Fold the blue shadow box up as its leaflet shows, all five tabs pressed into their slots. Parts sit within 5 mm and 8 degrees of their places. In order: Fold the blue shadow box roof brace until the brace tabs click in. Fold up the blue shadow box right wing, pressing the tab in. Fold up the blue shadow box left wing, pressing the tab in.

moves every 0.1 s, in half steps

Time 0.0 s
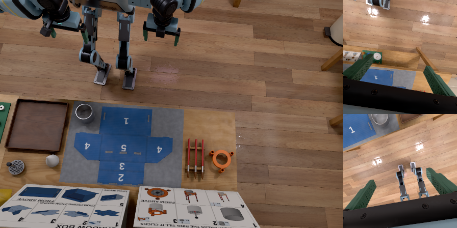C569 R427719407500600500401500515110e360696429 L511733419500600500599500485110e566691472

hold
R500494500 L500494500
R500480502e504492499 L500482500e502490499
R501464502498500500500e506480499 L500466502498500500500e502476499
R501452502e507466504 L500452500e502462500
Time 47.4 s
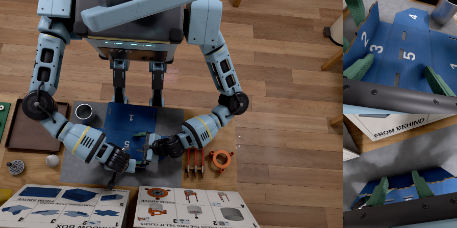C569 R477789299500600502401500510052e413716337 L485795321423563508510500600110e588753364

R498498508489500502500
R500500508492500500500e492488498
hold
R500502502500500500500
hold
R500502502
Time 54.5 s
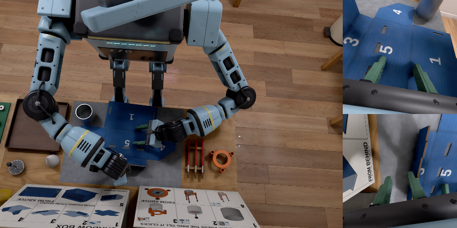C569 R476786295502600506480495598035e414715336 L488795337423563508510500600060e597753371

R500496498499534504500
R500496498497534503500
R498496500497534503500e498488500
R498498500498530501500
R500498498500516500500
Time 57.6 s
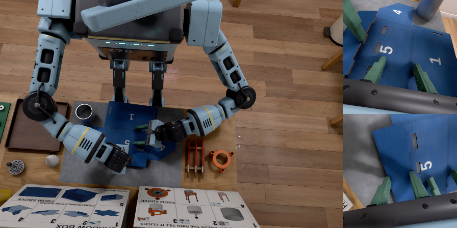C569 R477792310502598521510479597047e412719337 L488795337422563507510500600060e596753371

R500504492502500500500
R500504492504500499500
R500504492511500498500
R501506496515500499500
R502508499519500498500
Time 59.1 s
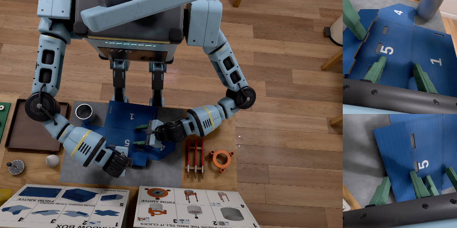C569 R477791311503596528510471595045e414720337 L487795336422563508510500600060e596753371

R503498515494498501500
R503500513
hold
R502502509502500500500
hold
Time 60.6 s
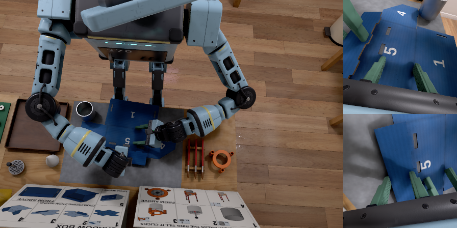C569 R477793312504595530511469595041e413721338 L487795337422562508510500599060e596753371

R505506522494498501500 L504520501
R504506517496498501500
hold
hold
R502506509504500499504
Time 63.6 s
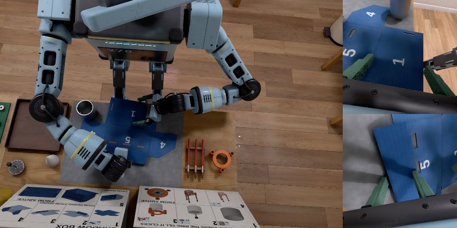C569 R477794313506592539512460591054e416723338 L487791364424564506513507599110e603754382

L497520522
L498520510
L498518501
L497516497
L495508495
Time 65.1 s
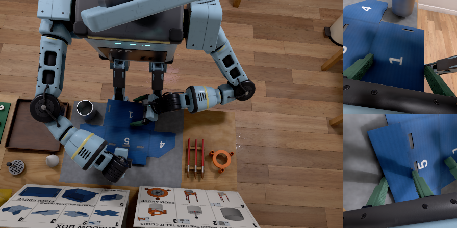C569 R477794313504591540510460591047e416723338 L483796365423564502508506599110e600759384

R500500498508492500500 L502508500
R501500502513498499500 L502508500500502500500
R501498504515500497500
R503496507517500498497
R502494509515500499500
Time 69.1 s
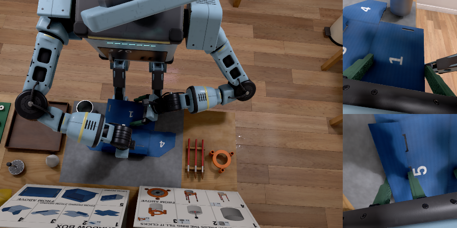C569 R478795320500600500509500600035e406717338 L483796365423564502509508599110e600758384

hold
R499506506498500501494
R501508506496500501500
R500510508496500501492
R500512508496500501490
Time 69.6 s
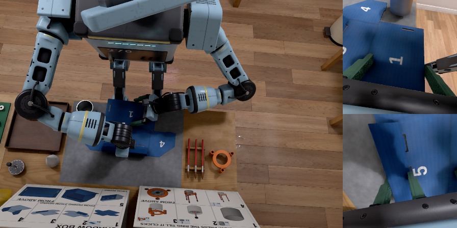C569 R478795320500600498509502600034e406717338 L483796365423564502509508599110e600758384

R500512510
R500514510
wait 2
R501510506500500500509
R501508502502500500514
R500504500504500499506
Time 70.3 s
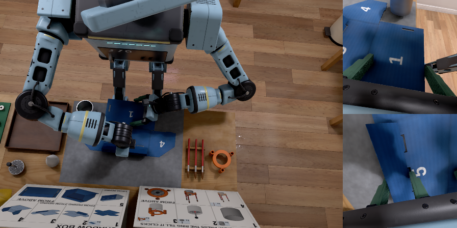C569 R478796321500600499509501600048e407717338 L483796365423564502509508599110e600759384

R499492494504500499496
R499492496
R500494498
hold
hold
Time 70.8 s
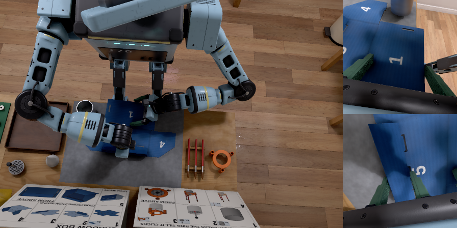C569 R478794320500600501509499600044e406717338 L483796365423564502509508599110e600758384

hold
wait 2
R496488499500498500500 L502500500
R494474499500494500500 L501496502
R490466498500490500500 L501490504
R487464501500486500500 L499486504500500500500
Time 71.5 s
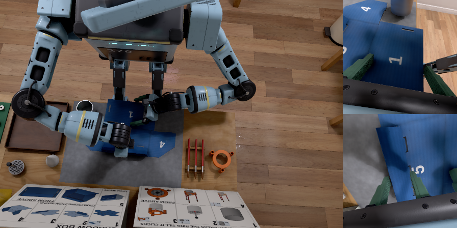C569 R477790320500600500505500600044e405714338 L484795365423564502509507599110e600758384

R483464502500480500500 L500486502
R479466503500474500540 L498488501
R476470505500472500540e474472504 L499490498502500500500
R476476507500470500540 L497490495504500501500
R475482509500470500540 L498490491504500499500
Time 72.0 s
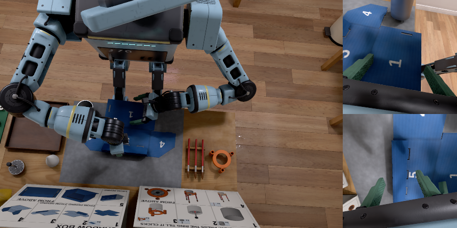C569 R471781321500600500481500598075e398707339 L483792365423564503509506599110e600758383

R477488511502470500535 L497492487504500499500
R475492511502470500500 L498492483504500499500
R475498511500470500500 L497492479506500499470
R474504513500470500500 L497494479506500499500
R474506514500470500500 L495494478504500501500
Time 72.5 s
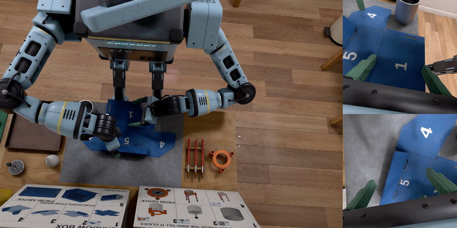C569 R464779324500600500454500589110e391706341 L482790360424564506509501600092e598756378

R472508516500470500500 L497496479504500501500
R472512516500470500500 L499496479
R473514518500470500500 L499498479502500499500
R473516518500470500500 L499498479
R472516516500470500500 L499498479
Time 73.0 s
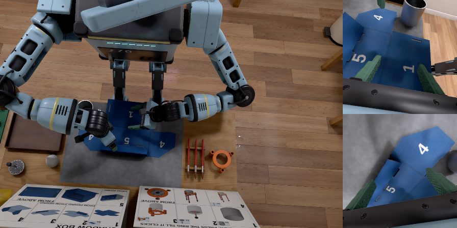C569 R457782329500600500431500572110e384706344 L482789354424564508509499600080e597755375

R471514518500470500500 L498500481
R471514518500470500500e474496514 L496502483
R473514518500470498500e476496515 L496504481498500500500
R473512518500470498500 L496502481
R473512518500470500500 L498502483
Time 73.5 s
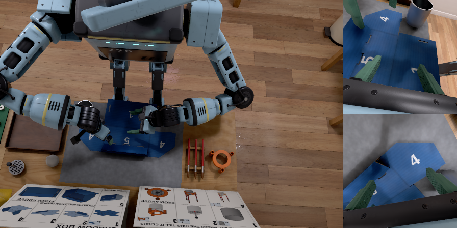C569 R449786333501600500413501549110e377706348 L481789349424564507509499600080e595755372

R473512518500472500500 L498504483
R474512516499472498500 L497504485
R476512517499474498500 L497504485
R476510517500476500500 L497504487
R478508515500476500500 L499506487
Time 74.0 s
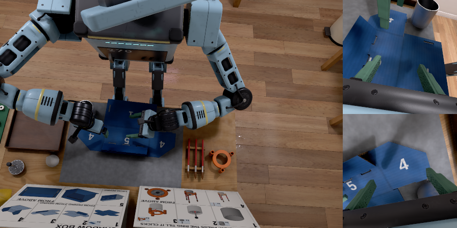C569 R442789338502600500403502526110e370707353 L480790345424564507509499600080e593755371

R480508514500478498500 L499506487
R480508514500480498500 L498504489
R481508512500482500500 L498504489
R488504506500490500500
R498502501 L500500498
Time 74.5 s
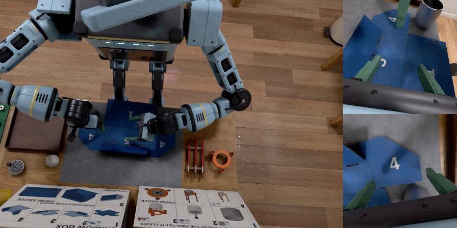C569 R437791341503600500400503509110e366707357 L480791342424564507509499600080e592755370

R500500500500500500500
hold
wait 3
R500500502
hold
hold
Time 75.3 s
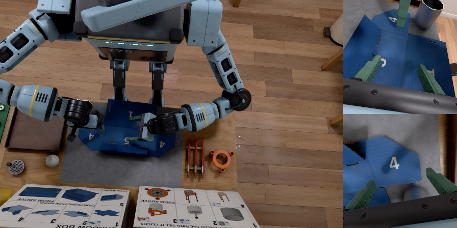C569 R437791342503600500400503509110e366707357 L480791342424564507509499600080e592755370

hold
R500500498 L500500498
R501500494 L501500496 B498500499
R500500490 L500500492 B496500499
R501500488 L501500488 B494501498
R502498484500498500500 L502500484500498502500 B492501498
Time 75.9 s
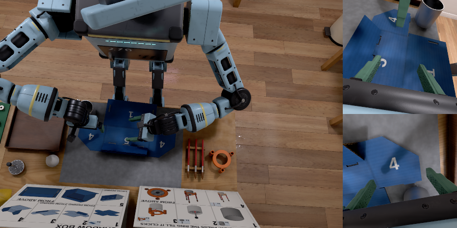C569 R437791341503600500400503509110e366707358 L480791342424564507509499600080e592755370

R503500478 L503500480 B491501497
R502500476 L501500480500498500500 B489501497
R502500474500498500500e509490490 L502500476 B488501496
R503498470 L502500474498498500500 B486501496
R503498468 L503500470 B485501496
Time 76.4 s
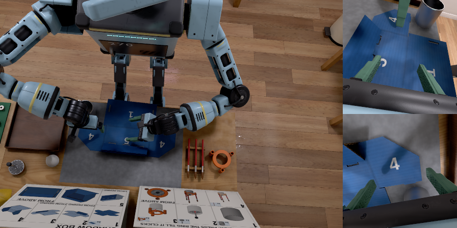C569 R437791341503600500400503509110e368706364 L480791342424564507509500600080e591755373

R502500466498498500500 L503498468500498500500 B485502496
R502500466 L503500468 B485502495
R502500464500498500500 L503500468500498500500 B484502495
R504500466 L503500468 B484501495
R503500468500498500500 L501500469500498500500 B484501495
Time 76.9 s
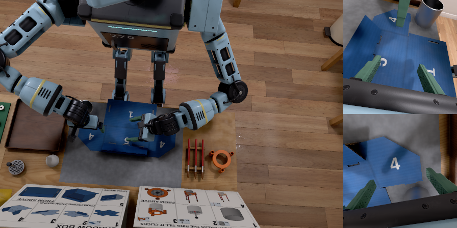C569 R438791341503600500400503509110e372706372 L480791342424564507509500600080e589754377

R502500466 L501500467500496500500 B485501495
R501502467500498500500 L503500470 B486502496
R503500470 L502500472 B487502496
R502500472500498500500 L502500476 B488501497
R502500476 L503500478500498500500 B489501497
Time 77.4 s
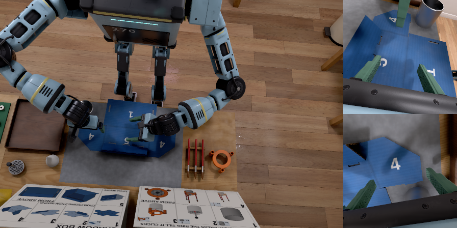C569 R438791341504600500400504508110e375707378 L480791342423564507509500600080e586753381

R501502480 L501500480 B490501497
R502500484 L502500484 B492500497
R501500488 L501500488 B494500498
R500500492500498500500 B496500499
L499500496
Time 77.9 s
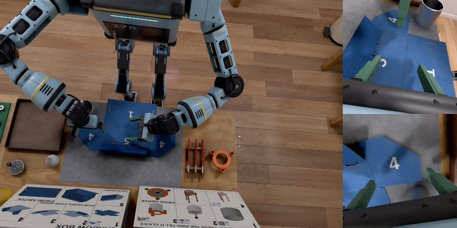C569 R438791342504600500400503508110e377707382 L480791342423564507509500600080e585753383

R501500496
hold
hold
hold
R501508502 L500508502
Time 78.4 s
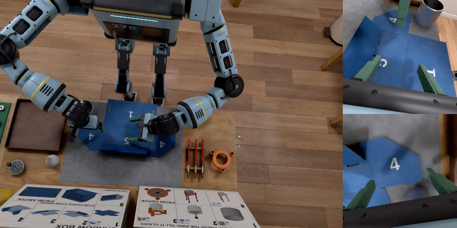C569 R438791341503600500400503508110e377707382 L480791342423564507509500600080e585753383

R501516502 L500518502
R501522502 L500520502
R500520500498500500500 L502516500
R500518500 L502514500
R500512500 L502512500
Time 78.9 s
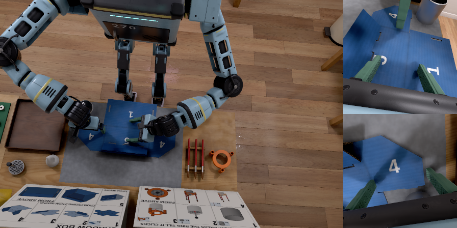C569 R438796341504600499400504508110e378710382 L480795342423564507509500600080e584754384

R502510500 L501516502
R500508498 L502520500
R502506499 L502520500
R504506499
R509506498
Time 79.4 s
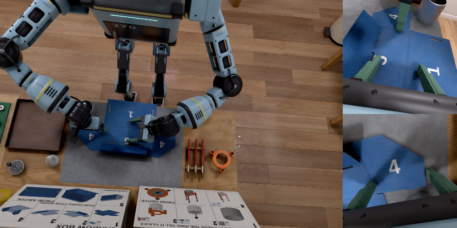C569 R438797341502600499400502508110e378710381 L480795342422563507509500600080e584755384

R511504498
R511504498
R511504498
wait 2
R506502499
R504498499
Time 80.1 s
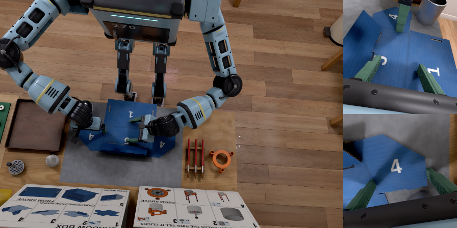C569 R439797341502600499400502508110e379711380 L480795342422562507509500600080e584755384

R504490499500500492500
R505482497499500485500
R505474497499500479500
R504468499498500473500
R504464499497500469500
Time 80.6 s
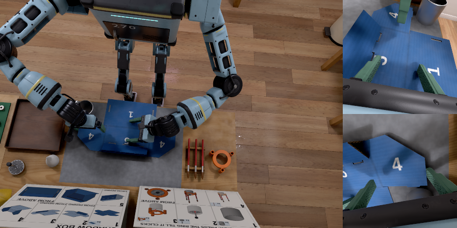C569 R439791341519598498402519508110e373710385 L480795342422562507509500600080e584755384

R504462499498500467500
R504464499497500469500
R504468499496500472500
R502480499498500483500
hold
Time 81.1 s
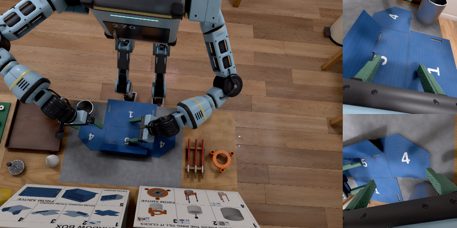C569 R440784341540592496409540508110e364711394 L480795342422562507509500600080e584755384

R500500498500500498500
hold
R498502500500500502500
R496516499501500513500
R494530499504500526500e528488469
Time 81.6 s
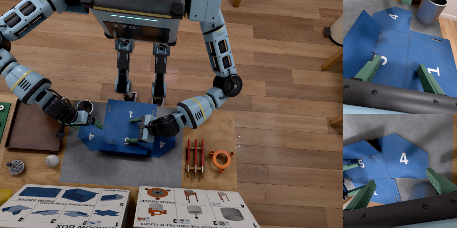C569 R439786342534594497407535508110e365711393 L480795342422563507509500600080e584755384

R494540499504500534500
R492540498504500536500
R494538499502500533500
R499532498501500529500
R500526498502500519500
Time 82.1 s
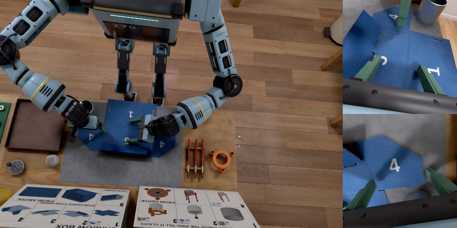C569 R438796341506600499401506508110e376710383 L480795342422562507509500600080e584755384

R500518498500500510500
R502512499
R506508499
R508508500
R513506499 L501520502
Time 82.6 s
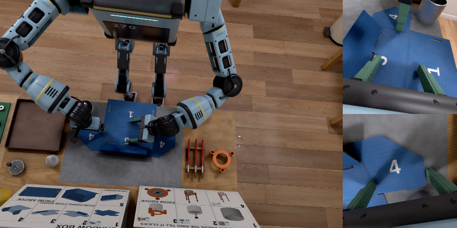C569 R438797341502600499400502509110e379711381 L480795342422563507509500600080e584755384

R515506499
R515506499501500496500
hold
hold
R512506501499500494500
R512504501500500492500
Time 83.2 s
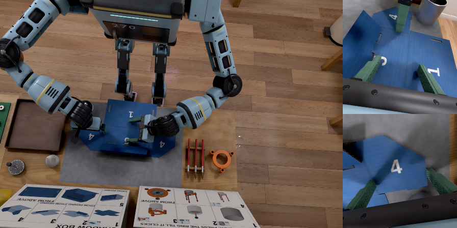C569 R439797341502600499400503509110e379711381 L480795342422562507509500600080e584755384

R512504501500498490500
hold
R512502501
R512500501
R512496501500500492500
R512492501
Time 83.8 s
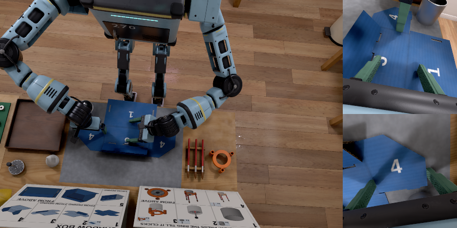C569 R439797341505600499400505508110e378711381 L480795342422562507509500600080e584755384

R510488500500500490500
R511482498499500487500
R510478500499500485500
R510478500499500485500
R510486500
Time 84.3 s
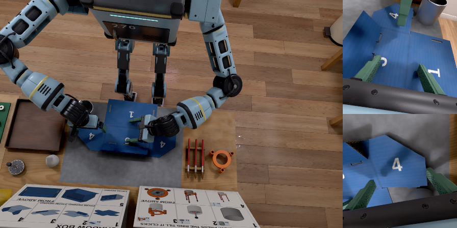C569 R440792341513599498401513508110e374710384 L480795342422563507509500600080e584755384

R510494500499500494500
hold
hold
R509494496512506494500
R510488492522512495500
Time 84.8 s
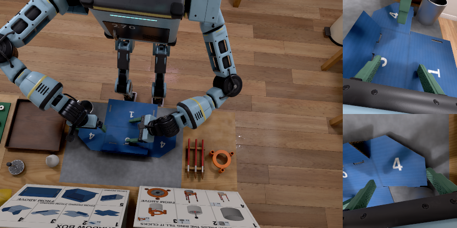C569 R440791341514599501402514511110e374710384 L480795342422563507509500600080e584755384

R511482490526514494500
R512478491528514494500
R512478493528514494500
R508480492526512496500
R510480494522504495500
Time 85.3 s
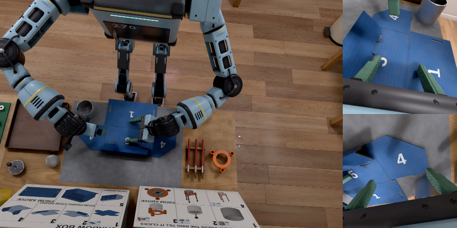C569 R442786339519595523404513526110e381710380 L480795342422562507509500600080e584755384

R513478499520496492500e522498487
R514478501519492490500e522498487
R514478501516488491500
R518478502514486491500
R518480502514488491500
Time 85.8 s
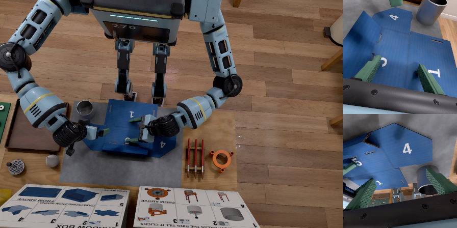C569 R446779340524589540404516521110e387711376 L480795342422562507509500600080e584755384

R520482501514490493500
R518486500514490495500
R512492501509492498500
hold
hold
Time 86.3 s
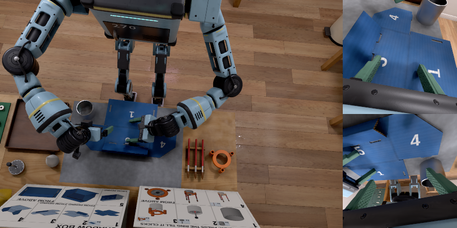C569 R450776340524584549403519515110e393712373 L480795342422562507509500600080e584755384

hold
hold
hold
R499502496
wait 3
R496506501494500501500
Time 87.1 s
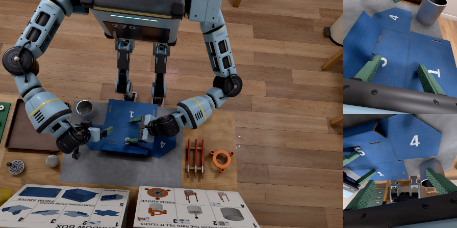C569 R450776340524584549403519516110e393712373 L480795342422562507509500600080e584755384

R489510502489500502500
R481514502485498503500
R479516501483498502500
R479518501481498504500
R481520502478498505500
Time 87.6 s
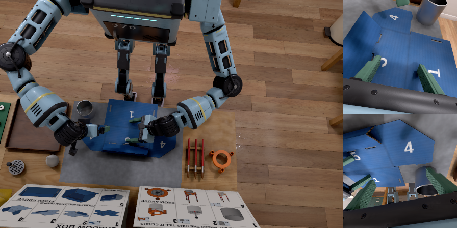C569 R445780341521590537402518512110e385710377 L480795342422562507509500600080e584755384

R479522501476500507500
R479524501475500509500
R482528500473502510500
R484530500473502510500e478490513
R487530501475502511500
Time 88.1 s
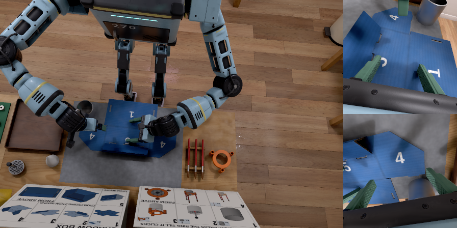C569 R440787341513598514401512508110e377708381 L480795342422562507509500600080e584755384

R490532500477504509500
R494534499482502508500
R496532499488502507500
R499530498
R500528498498500501500
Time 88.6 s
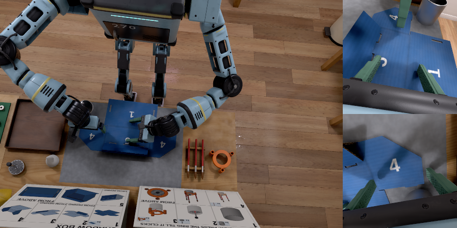C569 R439795341507600500401507509110e377710382 L480795342422562507509500600080e584755384

R502518499
R504510499
R509508498
R511508498
R515506499
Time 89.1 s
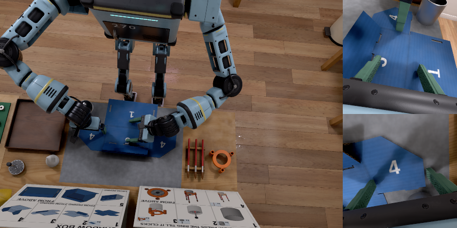C569 R439797341504600499400504509110e378711381 L480795342422563507509500600080e584755384

R516506500
R513502499
R510498500500500492500
R510492500500500490500
R510488500499500487500
